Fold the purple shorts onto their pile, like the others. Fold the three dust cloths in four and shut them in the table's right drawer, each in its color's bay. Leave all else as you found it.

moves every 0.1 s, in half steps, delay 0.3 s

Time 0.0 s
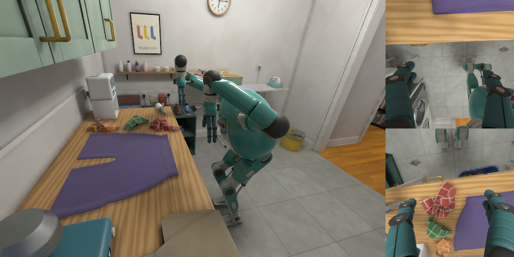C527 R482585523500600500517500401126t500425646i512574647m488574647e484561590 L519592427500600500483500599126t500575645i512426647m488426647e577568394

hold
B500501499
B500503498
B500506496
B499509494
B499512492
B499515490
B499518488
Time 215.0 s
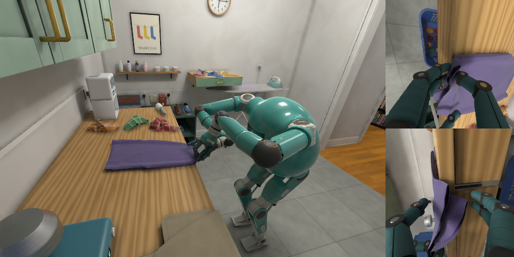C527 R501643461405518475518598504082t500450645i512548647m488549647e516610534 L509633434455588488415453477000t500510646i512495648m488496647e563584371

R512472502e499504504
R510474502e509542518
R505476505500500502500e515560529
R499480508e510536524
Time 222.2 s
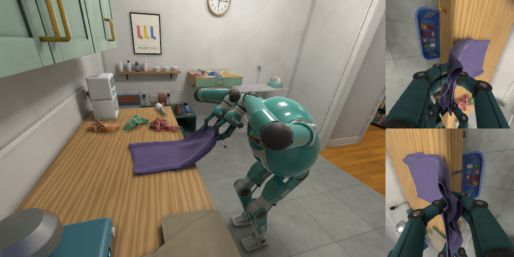C527 R523609468443579478576561521000t500490646i512507648m488507648e515579540 L534605440442581490422441480000t500510646i512495648m488496647e568566372

R521466506501502494500e519442510 L516474503503500494500
R521468506501502494500e520444512 L514478501
R519468506503500494500e522446512 L512478502501500496500
R515470505e522450514 L510480502
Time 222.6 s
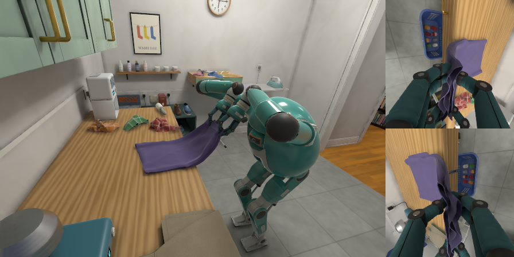C527 R528601469447582479579557522000t500490646i512507648m488507648e517567542 L538599441445583491420444479000t500510646i512495648m488496647e571559372

R511476504501502496500e520460512 L508486501500500498500
R508484501e512474510 L506492501
Re503492505 L502496500
hold
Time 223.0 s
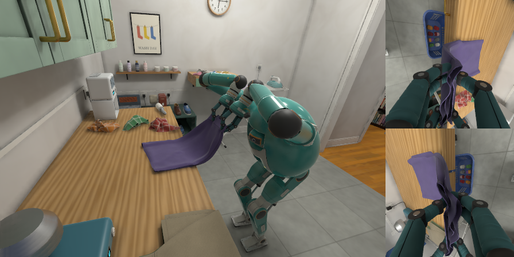C527 R533595471449584481581554522000t500491646i512507648m488507648e522555544 L540594442447584491418446479000t500510646i512495648m488496647e572556373

hold
hold
R505498493500502500500 L501498492500502498500
R509498485500506498500e510480481 L503498482500506498500
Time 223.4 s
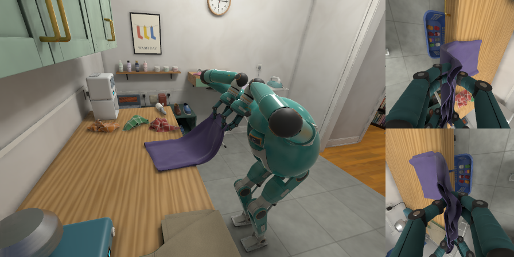C527 R534593471450585481582553522000t500491646i512507648m488507648e524552545 L541593442447585492418447478000t500510646i512495648m488496647e572555373

R512498478500508498500e517468477 L505496474500508498500
R515496472500508498500e514472468 L507496473501508496500
R518494471501510496500 L508496471501510496500
R518494469501512496500 L506496469501510496500
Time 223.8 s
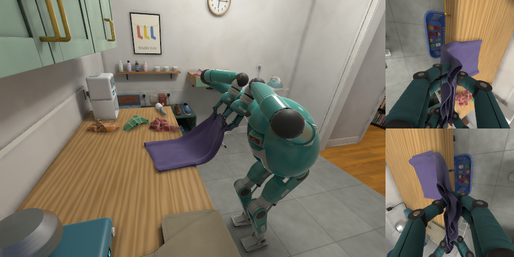C527 R535593469451585482583552520000t500491646i512507648m488507648e524550543 L541593440448585493417448480000t500510646i512495648m488496647e574556371

R518494469501512496500 L506494467501510496500
R518494469501510496500 L506494467501512496500
R518494471499510496500 L506496469501512496500
R515496472498510498500 L505496472500510498500
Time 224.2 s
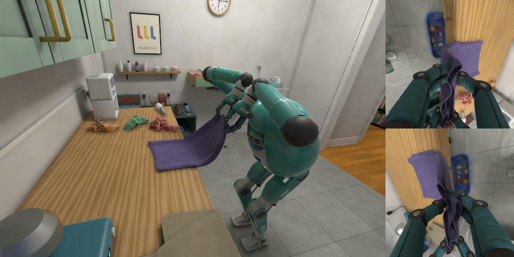C527 R538592463451586487585550514000t500491646i512507648m488507648e527545534 L543592434450586497415450486000t500510646i512495648m488496647e581559363

R512496478500508498500 L504496476500508498500
R511496484500506498500 L504496480498506498500
R506498491 L502498490
hold
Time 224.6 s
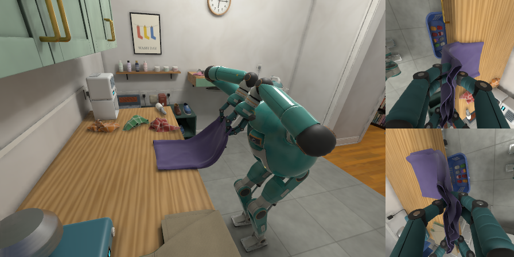C527 R542591456453588490587548507000t500491646i512507648m488507648e529543525 L544591427452588502412452493000t500510646i512495648m488496647e589562357

L500500500
hold
hold
hold
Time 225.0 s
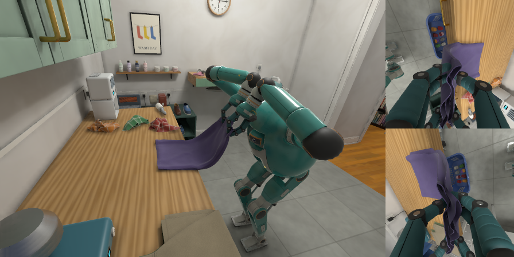C527 R543591454453588492588547505000t500491646i512507648m488507648e530543521 L545590425453588502412453496000t500510646i512495648m488496647e592563355

R502498509500496498500 L510498510502496498500
R504496519500490498500 L523498521502490498500
R504494523500486498500 L524496525500486498500
R502492521500486498500 L518496522500486498500
R499490516500486498500 L511492516500484498500
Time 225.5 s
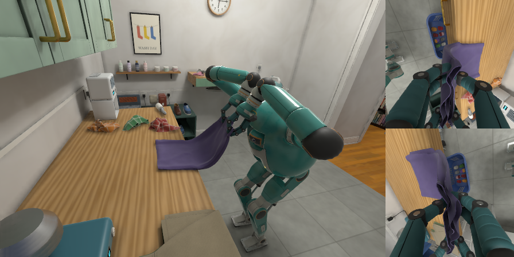C527 R544590455454588491588547507000t500491646i512507648m488507648e530543524 L546590426453588502412454493000t500510646i512495648m488496647e590561356

R496488511500484498500 L506490511500484498500
R487484506503488493500 L491484506501488494500
R472480499504494489500 L474480499502494488500
R453478491502496488500e493508515 L455476491505496487500e492492509
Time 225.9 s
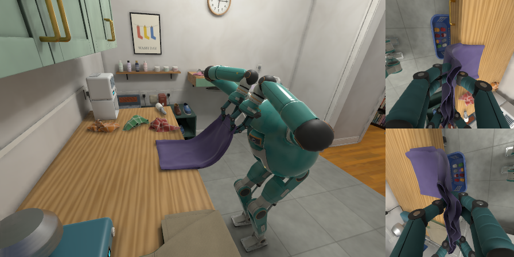C527 R544589459456589487588546515000t500491646i512507648m488507648e528544529 L550589430454589497412454484000t500510646i512495648m488496647e586558360

R439476486502498488500 L441474487505496487500e498484510
R438480484502498488500 L440478484502498488500e491490513
R440488484504498489500 L440488483502498488500
R440492484504498489500e495508493 L440494483504498491500e481502513
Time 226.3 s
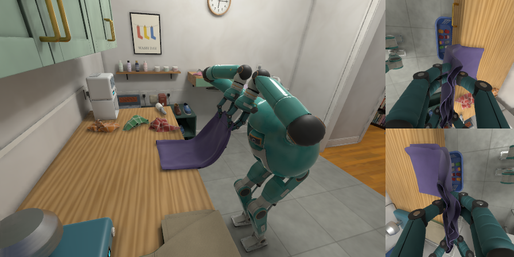C527 R536584458464592486590538522000t500491646i512507648m488507648e526547533 L543584430462593497410463477000t500510646i512495648m488496647e583555364

R440494483502500488500e503494496 L440496484504500491500e487492514
R440496483502500488500e504496491 L440496484502500490500e482492519
R438496484502500490500e497506481 L440496484502500488500e473502523
R438498484502500490500e497512475 L438498484504500489500e473500523
